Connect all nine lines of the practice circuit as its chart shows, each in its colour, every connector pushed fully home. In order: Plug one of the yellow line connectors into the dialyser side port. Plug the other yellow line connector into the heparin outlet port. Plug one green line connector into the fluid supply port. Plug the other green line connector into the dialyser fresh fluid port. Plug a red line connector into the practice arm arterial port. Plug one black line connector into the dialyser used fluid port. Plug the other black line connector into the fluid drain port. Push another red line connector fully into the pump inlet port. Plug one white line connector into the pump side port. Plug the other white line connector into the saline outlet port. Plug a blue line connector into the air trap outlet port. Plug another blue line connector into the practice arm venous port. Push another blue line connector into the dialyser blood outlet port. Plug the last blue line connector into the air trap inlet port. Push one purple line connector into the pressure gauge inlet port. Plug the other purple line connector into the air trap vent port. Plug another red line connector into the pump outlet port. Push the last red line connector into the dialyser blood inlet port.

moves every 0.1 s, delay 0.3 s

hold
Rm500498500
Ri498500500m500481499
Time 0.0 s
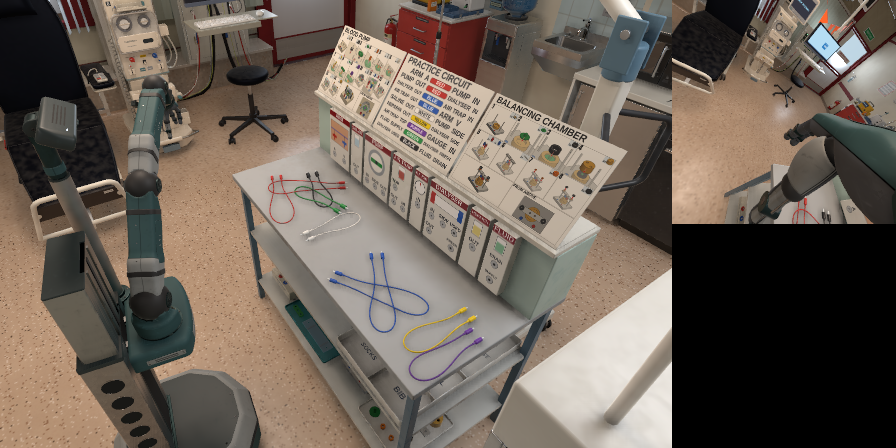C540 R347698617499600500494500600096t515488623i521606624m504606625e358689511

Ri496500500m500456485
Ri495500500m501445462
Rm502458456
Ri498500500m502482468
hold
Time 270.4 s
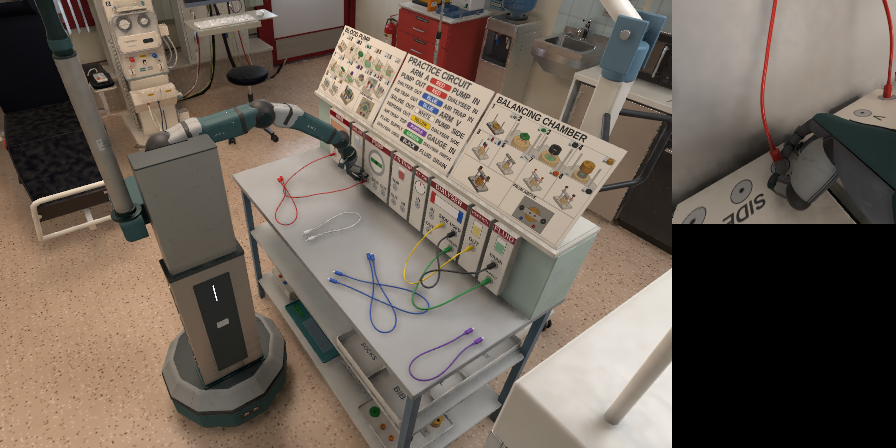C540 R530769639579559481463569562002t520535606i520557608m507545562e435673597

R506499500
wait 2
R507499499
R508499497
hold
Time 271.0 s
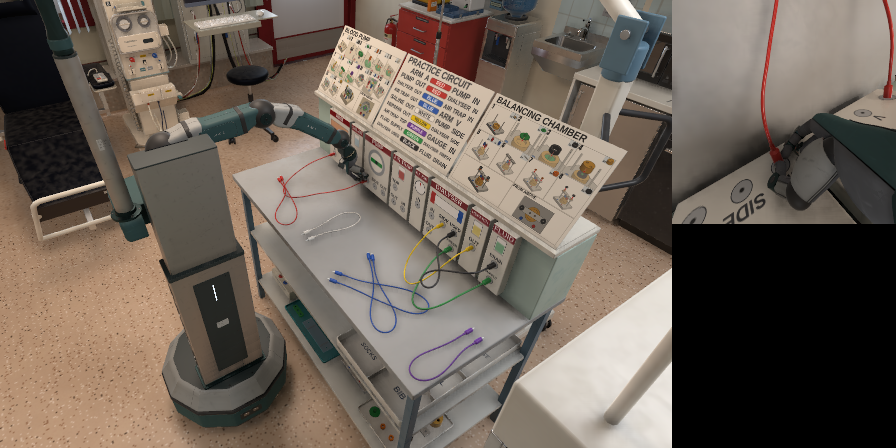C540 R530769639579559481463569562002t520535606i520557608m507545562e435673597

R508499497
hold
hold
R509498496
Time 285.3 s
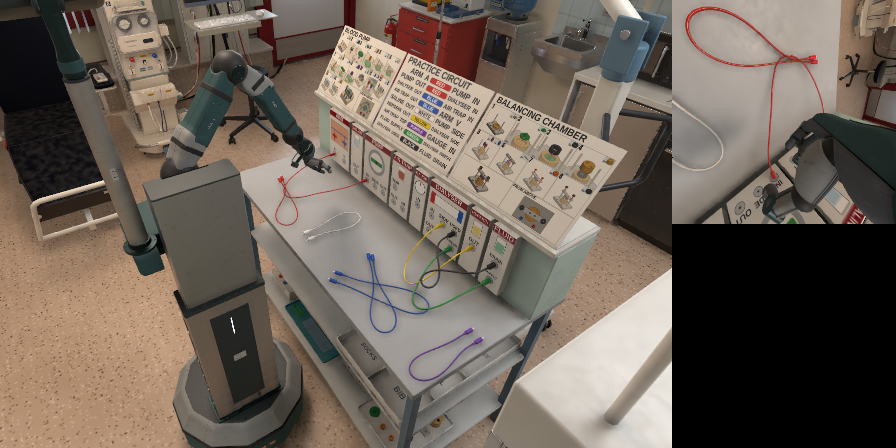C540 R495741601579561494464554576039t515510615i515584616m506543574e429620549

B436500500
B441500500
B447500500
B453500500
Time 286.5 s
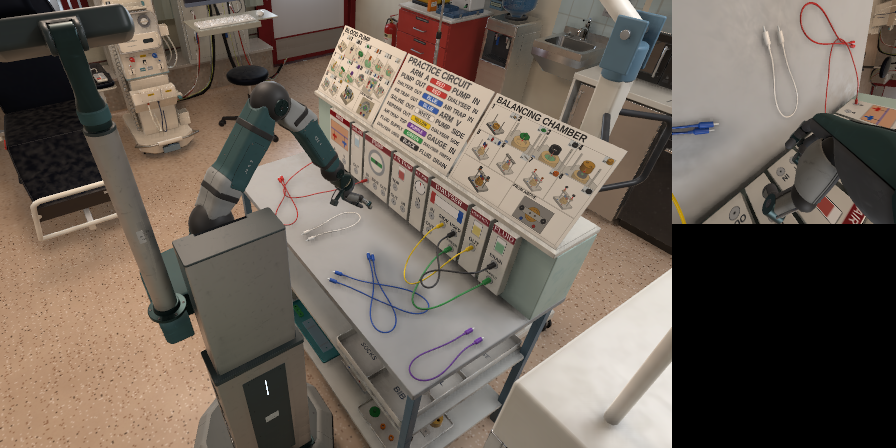C540 R525741555579561494464554576039t515510615i515584616m506543574e459620503

hold
R485503505504502501500
R469506510509504502500
R458508514512504502500
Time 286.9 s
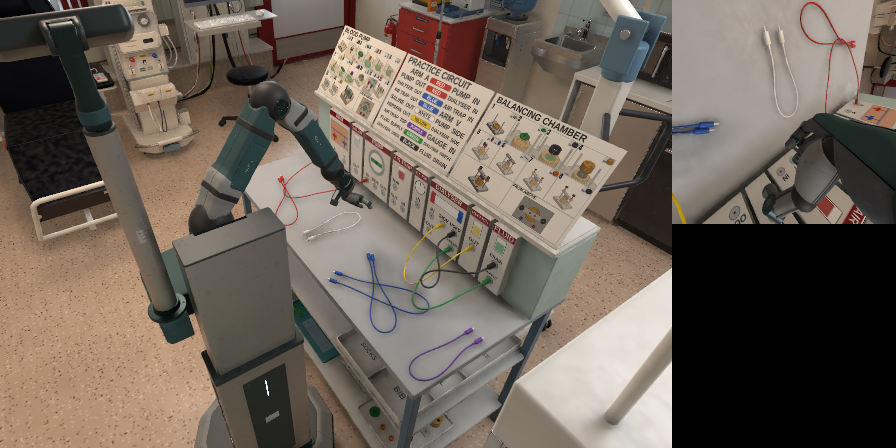C540 R525741555579561494464554576039t515510615i515584616m506543574e459620503

R453509517513504503500
R452511519513504505500
R452513520514503506500
R451512520514502506500
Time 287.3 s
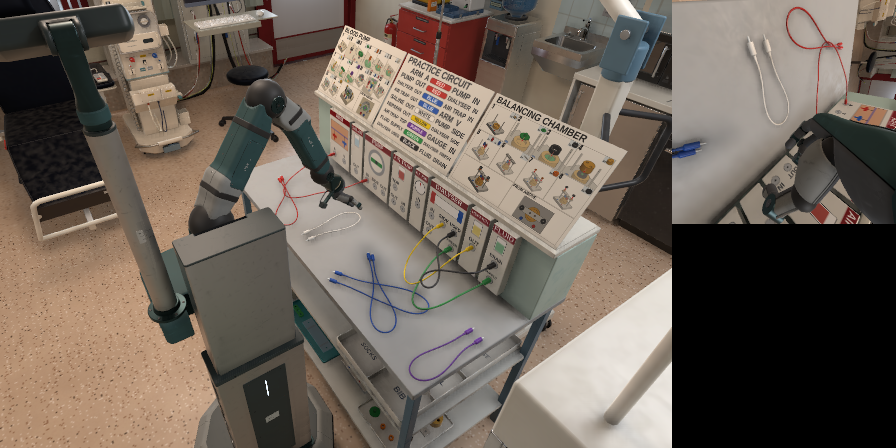C540 R509745560577564499467541585039t515510615i515584616m506543574e454619506

R449511519514502507500
R451514519513501508500
R454521518512501508500
R462532515511501507500
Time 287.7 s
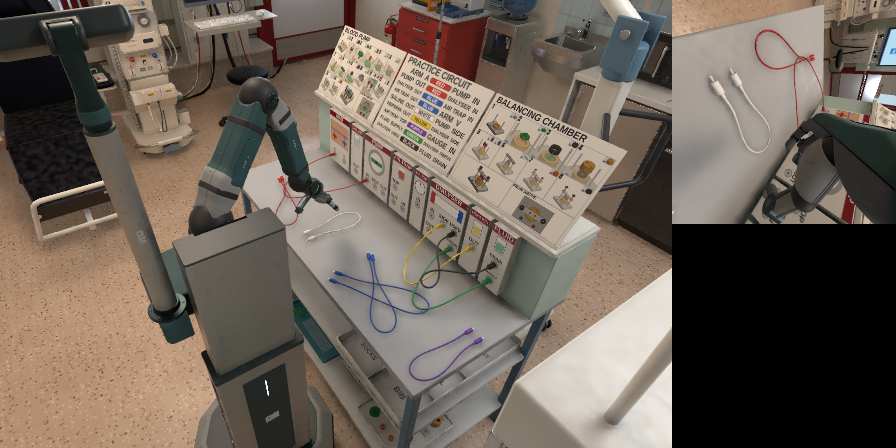C540 R489750568571570510468519593039t515510615i515584616m506543574e448621513

R470541510508500506500
R481543507504500504500
R491540504502499502500
R496532502
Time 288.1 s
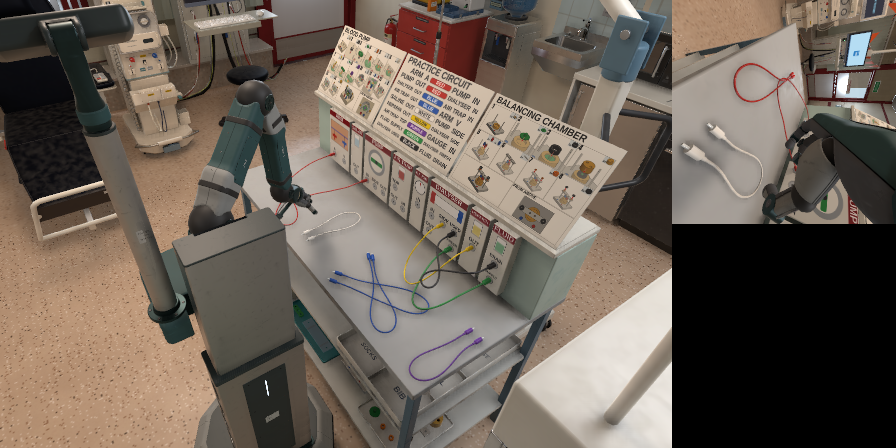C540 R474760574564574519469503595039t515509615i515584616m506543574e446633526

R497523501
R498512501
hold
R500500500500500500500
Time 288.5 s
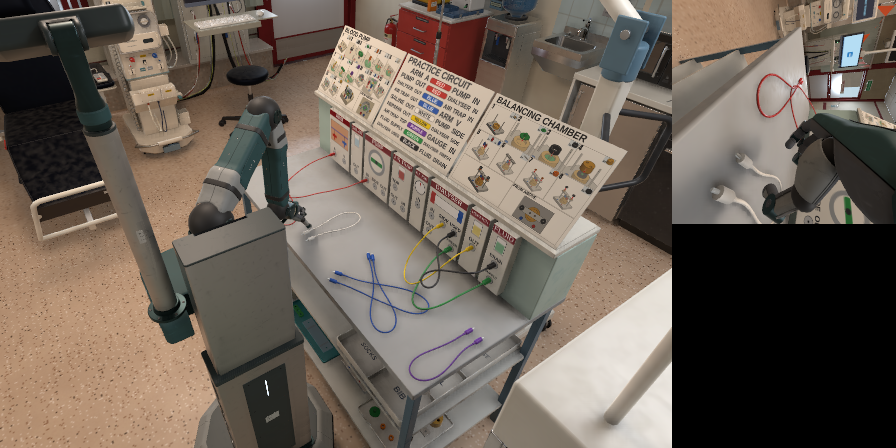C540 R471776575562576521468500595039t515509615i515584616m506543574e449646535

R500500499
R500501500
R500507501
R500512502
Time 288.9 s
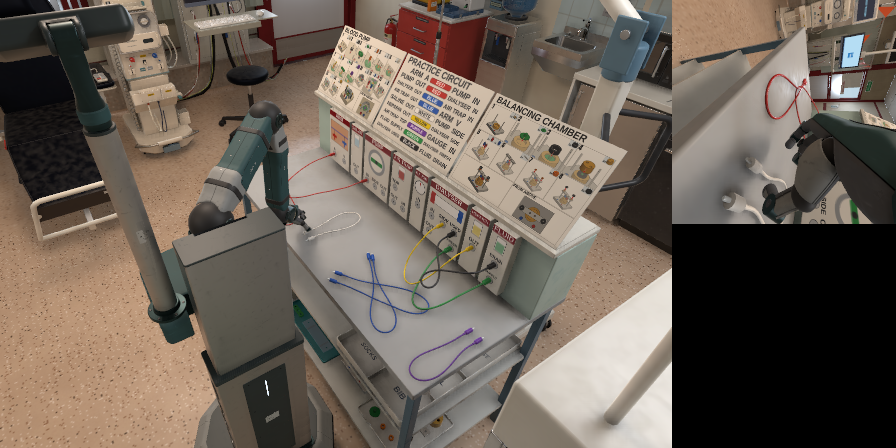C540 R470778576562575521468500595039t515509615i515584616m506543574e449647535

R500512502
R499510501
R499508500
R499506500
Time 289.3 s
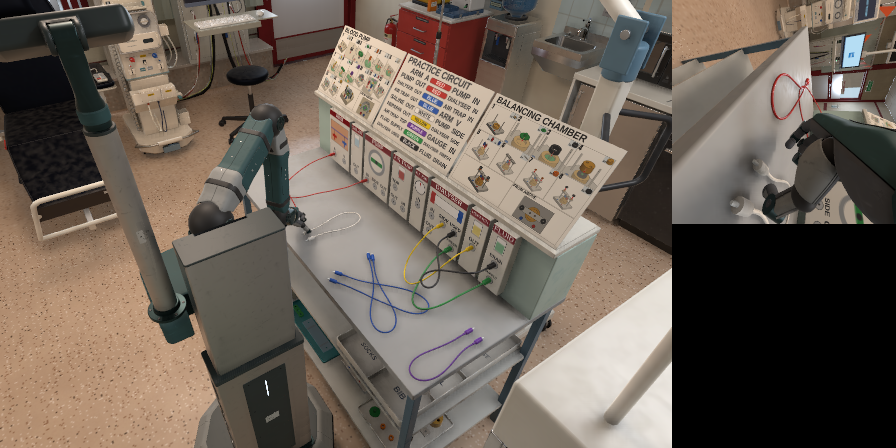C540 R470782576562576521468500595039t515509615i515584616m506543574e449651537

hold
R500500499
R501499495
R502499492500501500500
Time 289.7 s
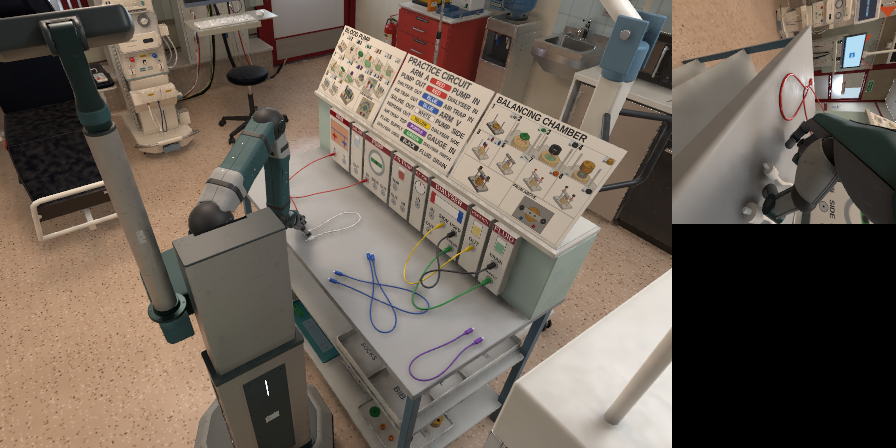C540 R470784576562576521468500595039t515509615i515584616m506543574e450653538

R504500490500502500500
R505500488500502500500
R504500489500502500500
R503500491
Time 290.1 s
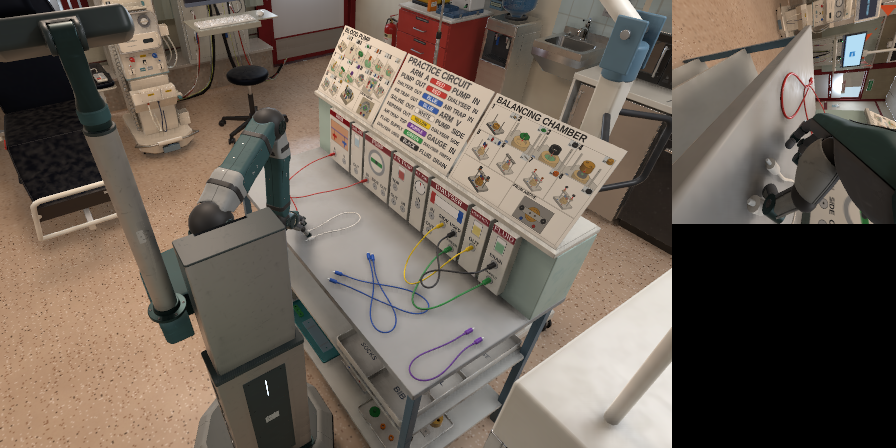C540 R471784573562576520469500595039t515510615i515584616m506543574e451653538

R502500494500501500500
hold
hold
hold
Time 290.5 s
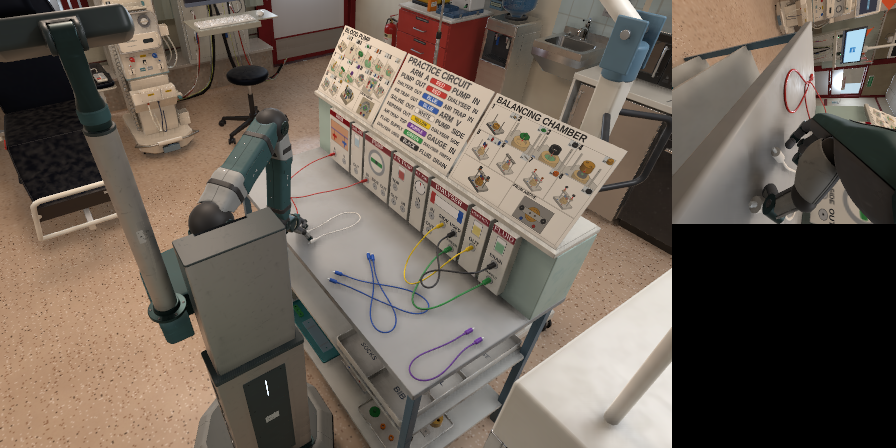C540 R472784569563576519471500596039t515510615i515584616m506543574e452653537

hold
hold
R501500500
hold
hold
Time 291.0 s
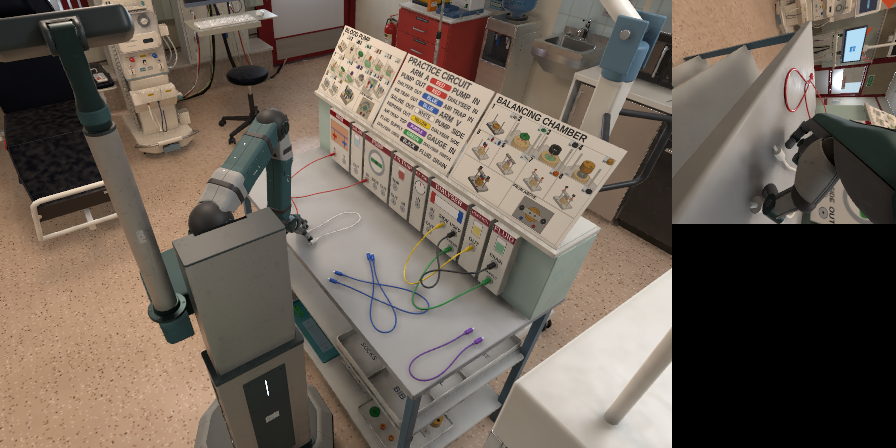C540 R472784569563576519471500596039t515510615i515584616m506543574e452653537

hold
R499496502t501510492i501488492
R499492504t501512491
R499493505500499500500t501510492i501490493
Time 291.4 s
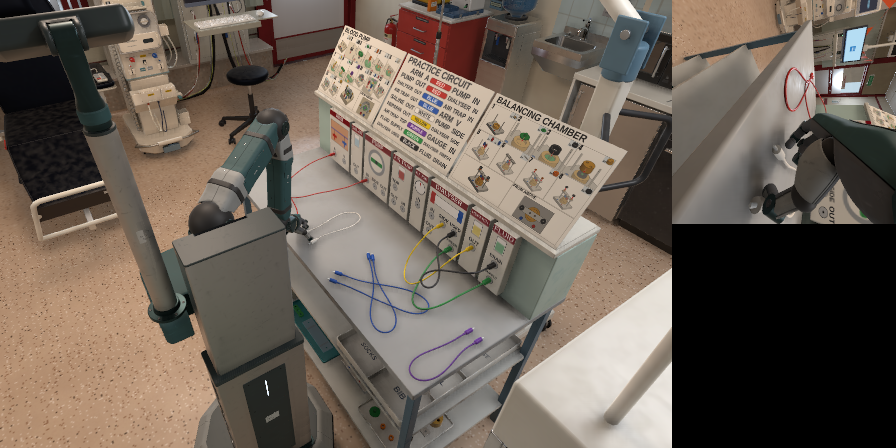C540 R473784569563575519472500596039t515510615i515584616m506543574e453653537

R499497505t501506497i501494498
R500502505t501502499
R500506503
R500509501t500501500
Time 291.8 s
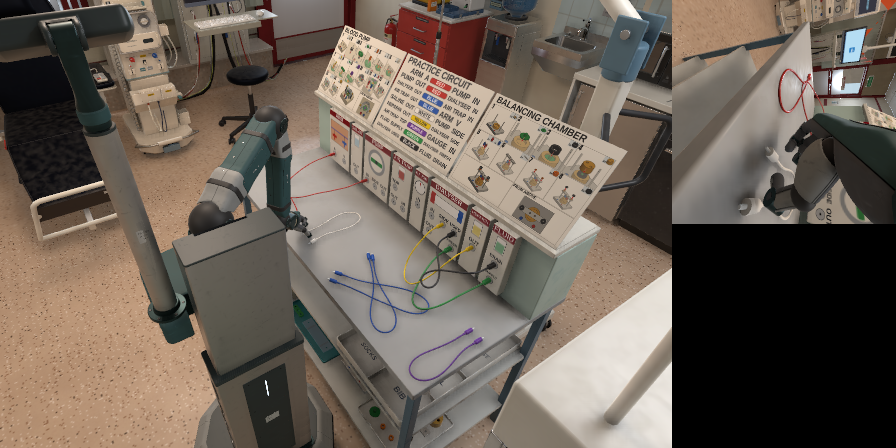C540 R472782571563576519471500596021t516522607i517571608m506543574e451651536

R500510500t499500500i500499500
R500509500t500504499i501495498m500500498
R499508499t500501500i500498500m500500499
Rt501505499i501495499m500500498
